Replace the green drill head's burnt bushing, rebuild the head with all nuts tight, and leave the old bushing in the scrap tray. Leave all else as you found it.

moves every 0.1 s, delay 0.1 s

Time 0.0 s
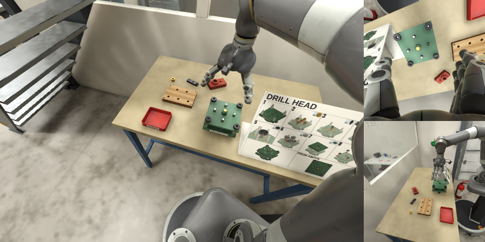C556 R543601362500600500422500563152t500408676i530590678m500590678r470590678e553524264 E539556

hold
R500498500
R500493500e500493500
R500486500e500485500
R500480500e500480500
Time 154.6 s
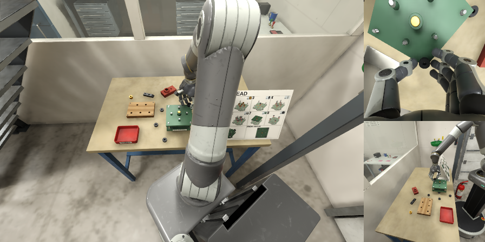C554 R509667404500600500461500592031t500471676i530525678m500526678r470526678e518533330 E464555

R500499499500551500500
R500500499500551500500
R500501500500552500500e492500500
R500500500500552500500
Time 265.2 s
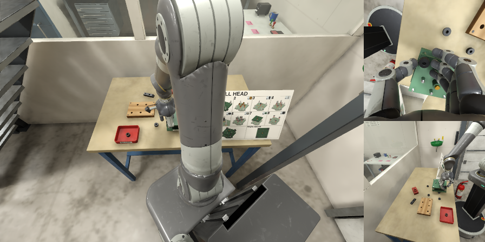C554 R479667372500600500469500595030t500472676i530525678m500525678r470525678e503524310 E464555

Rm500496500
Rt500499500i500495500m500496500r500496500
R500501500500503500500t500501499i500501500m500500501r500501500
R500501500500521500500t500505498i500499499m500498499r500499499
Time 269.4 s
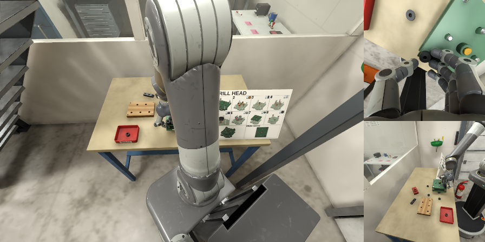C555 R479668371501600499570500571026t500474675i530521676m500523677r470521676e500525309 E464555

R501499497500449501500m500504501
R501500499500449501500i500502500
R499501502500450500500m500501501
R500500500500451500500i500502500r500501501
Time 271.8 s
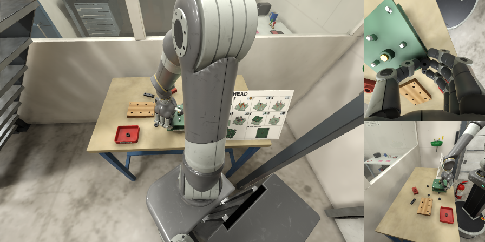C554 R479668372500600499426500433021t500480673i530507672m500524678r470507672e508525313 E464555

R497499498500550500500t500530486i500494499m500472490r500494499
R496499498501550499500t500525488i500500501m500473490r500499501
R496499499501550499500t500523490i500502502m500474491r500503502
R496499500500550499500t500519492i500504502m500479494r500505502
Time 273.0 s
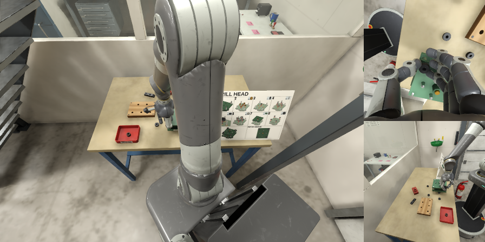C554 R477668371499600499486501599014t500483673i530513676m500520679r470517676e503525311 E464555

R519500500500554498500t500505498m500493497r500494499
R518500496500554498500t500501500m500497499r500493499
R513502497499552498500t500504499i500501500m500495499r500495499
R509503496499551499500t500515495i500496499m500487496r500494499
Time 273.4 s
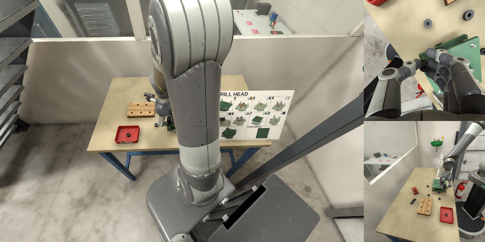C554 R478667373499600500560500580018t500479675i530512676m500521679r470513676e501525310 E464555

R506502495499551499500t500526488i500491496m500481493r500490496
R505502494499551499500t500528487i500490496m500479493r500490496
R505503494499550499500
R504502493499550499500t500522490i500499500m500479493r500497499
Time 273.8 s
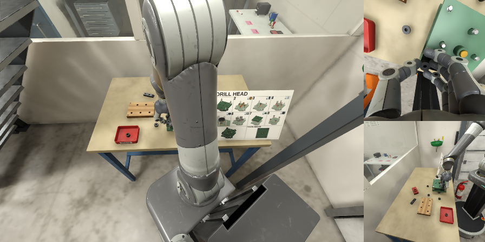C554 R478667373500600501600500507018t500482674i530503673m500523680r470506674e498525309 E464555

R503503492499551500500t500519491i500502501m500481493r500499500
R502503492499551500500t500517493i500504502m500482494r500501501
R501503492499551500500t500515494e498501499
R500503493499551500500i500503501m500482494
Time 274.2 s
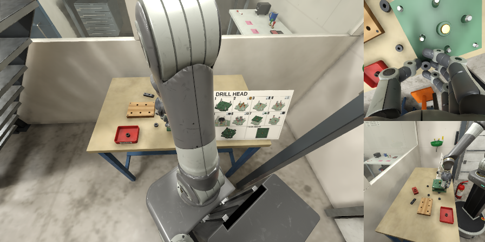C554 R479667373500600501577500436020t500482675i530506674m500525680r470506675e496525308 E464555

R500503494499552500500t500514494r500501500
R500503495499551500500t500512495m500485496
R501503496499534500500t500505498i500499500m500494499
R501503496500513500500t500500499i500499500m500501500
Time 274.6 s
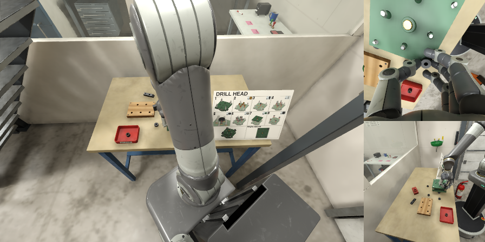C554 R479667372500600500522500402022t500480675i530507675m500525680r470507675e495525307 E464555

Rt500499500i500501500m500502500r500502500
Rt500498500i500503500m500503500r500503500
Rt500498500i500505500m500505500r500505500
Rt500493500i500514502m500503499r500514502
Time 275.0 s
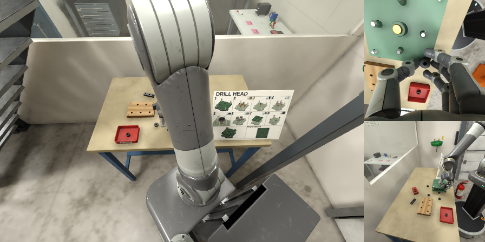C554 R479667372500600500519500402029t500476675i530509675m500528680r470509675e495525307 E464555

Rt500492500i500515502m500500498r500514502
Rt500492501i500513503m500497499r500512503
R500500501499498500500t500493501m500497499r500507502
R500500501499480500500t500494501i500504501
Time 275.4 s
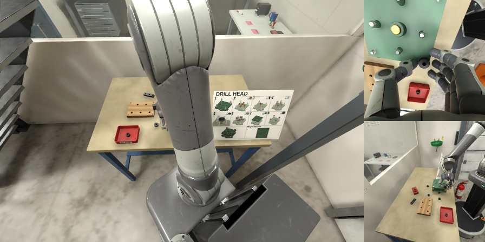C554 R479667372500600500520500402034t500471675i530523677m500528679r470523677e495525308 E464555

R500501500500459500500
R500501499500451500500
R500501499500450500500r500501500
R500501501500450500500t500502500
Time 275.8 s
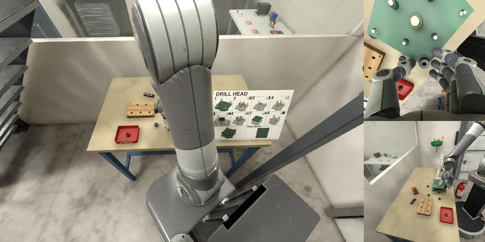C554 R479668371500600500578500437038t500466676i530526677m500528679r470525678e497525308 E464555

R500500502500450500500t500505500
R501500505500450501500t500506500i500500501m500497499
R502500510501449501500
R502500515502455501500t500505500i500495501r500494500
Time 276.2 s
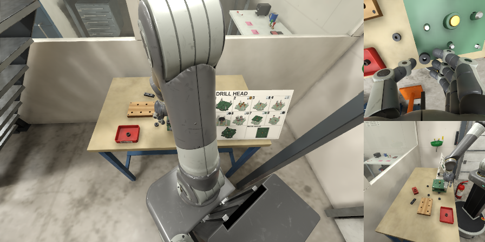C554 R479667369501600498600499496033t500470676i530528677m500527679r470526678e499524309 E464555

R499500519502473501500t500511500i500490501r500490500
Rr500495500
R498503504499497501500t500501500i500495500r500495500
R500501498501498501500t500499499i500496500r500497500
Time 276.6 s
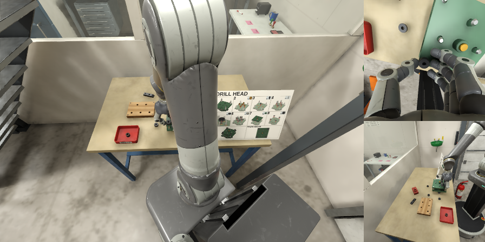C555 R479667371501600499596499528025t500476677i530520678m500525678r470519678e499525308 E464555

Rt500504499i500499500m500499500r500499500
R501501501500506500500t500520492i500492497m500491497r500492496
R500500500500525500500t500534484i500486494m500484495r500485493
R501500500500543500500t500540478i500482492m500479493r500481492
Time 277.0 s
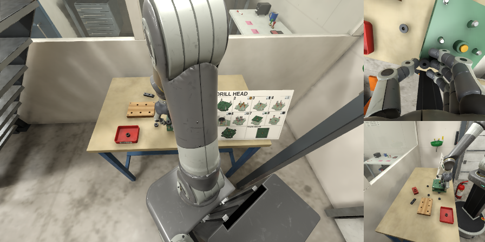C554 R479668372501600500599499514022t500480675i530512675m500525677r470511675e499525309 E464555

R502500501500550500500t500537479m500478492r500487494
R504501500500551500500t500534482i500493498m500475492r500494498
R506501498500551500500t500529485i500499501m500473491r500499501
R507501499500552501500t500526487i500502502m500473491r500502502
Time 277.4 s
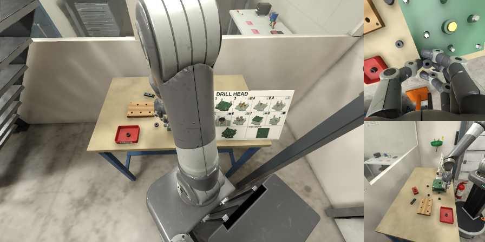C554 R478667372501600500582499443020t500484674i530500671m500528678r470499670e497525308 E464555

R508501500500553501500t500527486i500503501m500478493r500503501
R508501499500554500500t500524488i500504501m500481494r500503501
R507501498500542500500t500522490i500504502m500482495r500504502
R508501497499521500500t500521490i500504502m500483495
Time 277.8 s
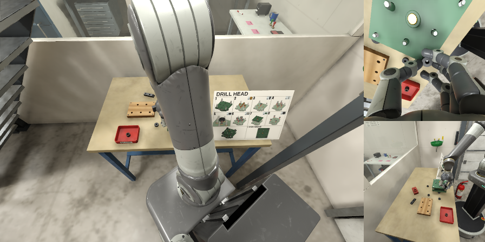C554 R478667372500600500530500405019t500485674i530503672m500527678r470501672e495525307 E464555

hold
Rt500520491
Rm500483495r500501500
R501499499500500500500
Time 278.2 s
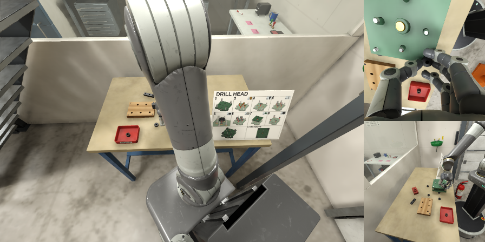C554 R478667373500600500521500402020t500484674i530506674m500528679r470504673e494525307 E464555

hold
Ri500499500m500480494r500499500
R502500498
R500500500500500500500
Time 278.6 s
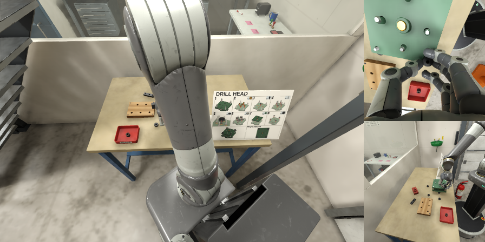C554 R477667373500600500522500402020t500486674i530506674m500529679r470504673e493525308 E464555

hold
hold
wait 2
R500500500500500500500
hold
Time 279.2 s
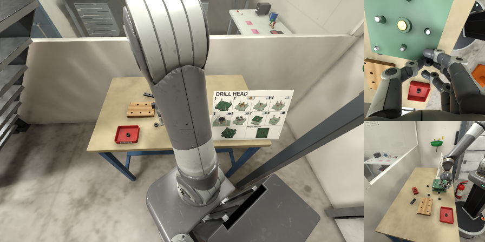C554 R477667373500600500522500403020t500487674i530505674m500530679r470503673e493526308 E464555

Rm500477494
hold
R501500498500501500500t500511496m500486497
R505501495500503500500t500502499m500497499
R507502493500504500500t500499500i500501500m500501500r500501500
Rt500499499i500503500m500503500r500503500
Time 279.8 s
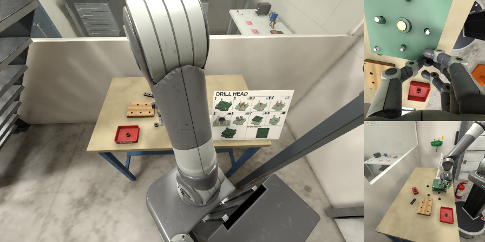C554 R478667373500600500520500402023t500483675i530505674m500529679r470503673e494525307 E464555

Rt500499499i500505500m500505500r500505500
R503501497500500499500t500497499i500511502m500507500r500511502
R502501497t500494499i500514503m500503499r500516503
Rt500493500i500513503m500499499r500516504
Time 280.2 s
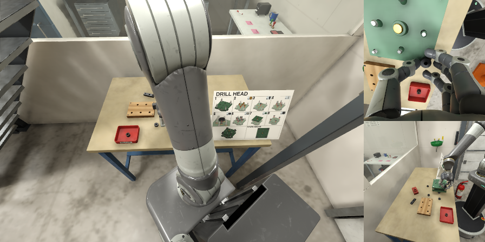C554 R479667372500600500519500402035t500477675i530515675m500535679r470513675e494525307 E464555

Rt500493501i500510503m500495499r500512503
Rt500494501i500506502m500493500
Rt500494501i500504501m500493500
R500498501r500502501
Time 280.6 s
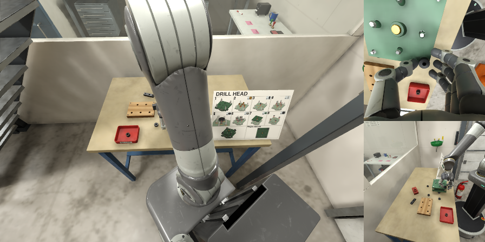C554 R479667372500600500519500402035t500472675i530524678m500530678r470524678e494525307 E464555

R500492501t500496501
R502486504500496500500t500499500i500502500m500500499r500503500
R505482513500487500500t500501500m500501500r500502500
R509482523499478500500t500502500
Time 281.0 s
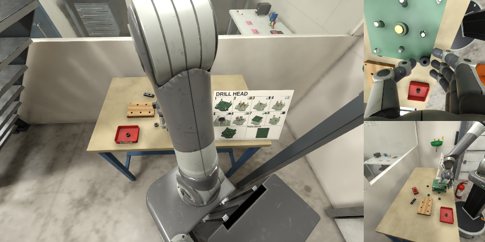C554 R480663373500600500524500403035t500468676i530526678m500527678r470526678e496524305 E464555

R512487531499471500500
R513491535499466500500
R514494537500463500500
R515496539500461500500
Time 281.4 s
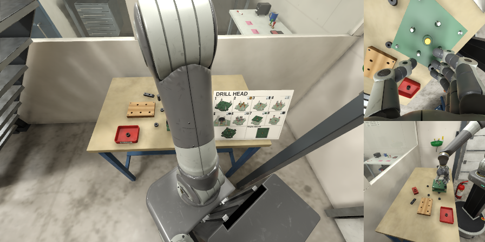C554 R485657389500600499571499430034t500470676i530527678m500527678r470527678e495526313 E464555

R516500539500460500500
R516507540500459500500
R516512540500458500500
R516517541501456500500
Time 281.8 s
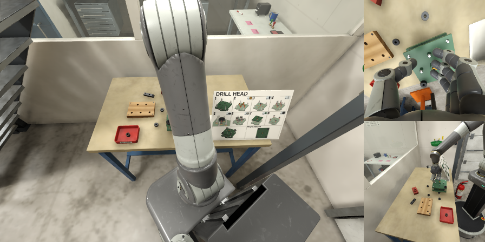C554 R492659405501600499597499477034t500470676i530527678m500527678r470527678e495533328 E464555

R516522541501455500500
R515527537501459500500
R513531531501466500500
R508535520501478500500e511521528
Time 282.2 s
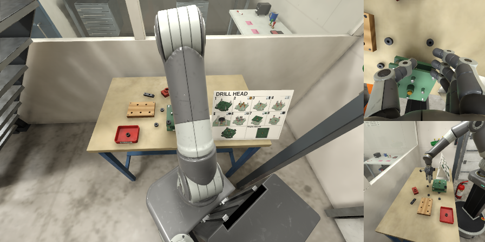C554 R499671423502600499589499545034t500470676i530527678m500527678r470527678e499543344 E464555

R504537510501489500500
R501530503502496500500
R499520500
R499510499
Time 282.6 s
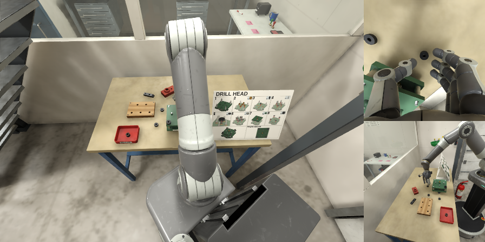C554 R500684426502600500584498554034t500470676i530527678m500527678r470527678e500549352 E464555

hold
hold
hold
R500504499
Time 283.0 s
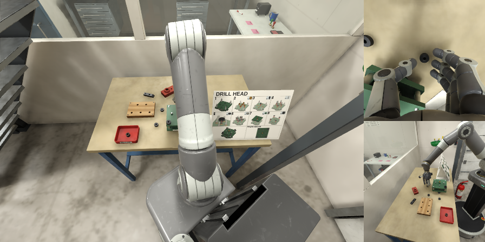C554 R500685426502600501584498554034t500470676i530527678m500527678r470527678e500550352 E464555

R500510500
R500514500
R500514500
R500512500
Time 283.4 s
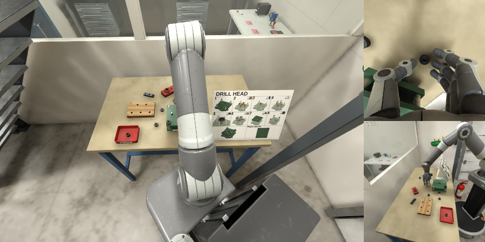C554 R500690426502600501584498554034t500470676i530527678m500527678r470527678e500552354 E464555

R501509500t500504500i500496500m500495500r500496500
Rt500510500i500490500m500494500r500495500
R500502500500500500500i500495500r500495500
Rt500505500i500495500m500494500r500495500
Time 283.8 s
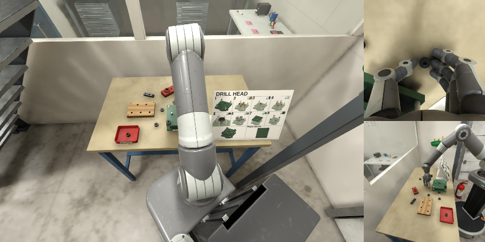C554 R500692426501600501584499554025t500475676i530521678m500524679r470523678e500553356 E464555

Rt500499500i500497500m500499499r500495500
Rt500502499i500499500m500497499r500499500
Rt500505498i500499499m500497498r500500499
Rt500507498i500499499m500496499r500500499
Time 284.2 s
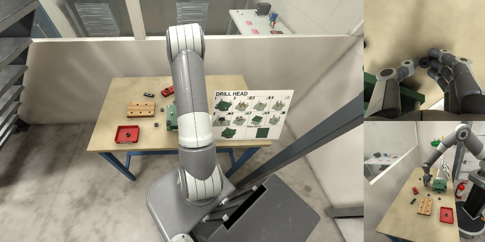C554 R500692426501600500584499554025t500475676i530519678m500523678r470520678e500553356 E464555

hold
R501501501
R501494501m500495499
R501485500500499500500
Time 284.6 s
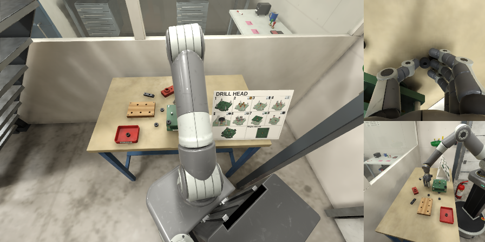C554 R500690426502600501584498554024t500477675i530518677m500524679r470520677e500553355 E464555

R501473499500496500500m500494498
R501465497500491500500
R501466496500479500500
R503473494500467500500
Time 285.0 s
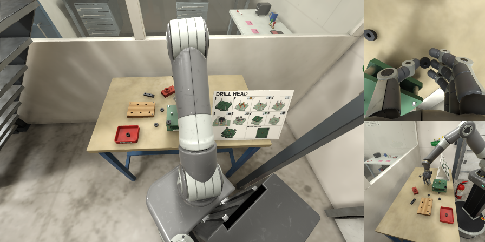C554 R501677425501600502569498572024t500477675i530518677m500524679r470520677e503546348 E464555

R504481492500458499500
R504485490500451500500
R504486490499449500500
R505487490500449500500
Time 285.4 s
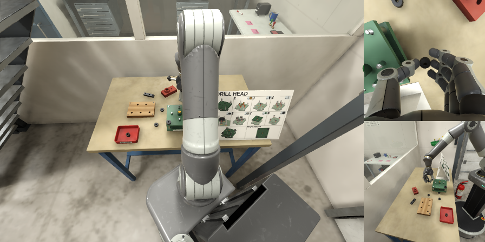C554 R502670421500600503502497600024t500477675i530518677m500524679r470520677e510540342 E464555

R504488490500449500500
R504487491500450500500
R504487491499452500500
R505488491499451500500
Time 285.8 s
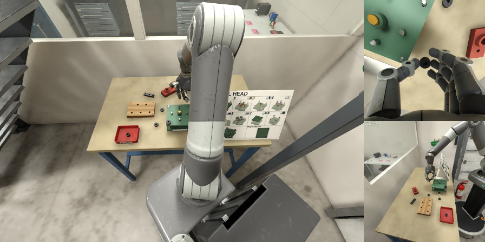C554 R504665417499600502439497579024t500477675i530518677m500524679r470520677e518537337 E464555

R504488491500451500500e518496491
R504488491500451501500
R504487490499452500500
R504488491499451500500
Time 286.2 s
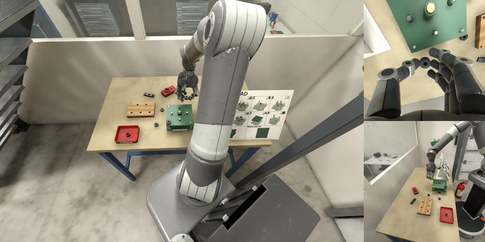C554 R506660413497600501401497516024t500477675i530518677m500524679r470520677e524534332 E464555

R504490490499451500500
R505492489500451501500
R505495488500452501500
R505499488499455500500
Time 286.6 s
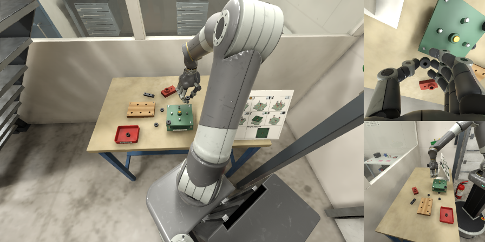C554 R508656407497600498422497437024t500477675i530518677m500524679r470520677e529533328 E464555

R504503490499464500500
R502505493500476500500
R501504496500487500500
hold
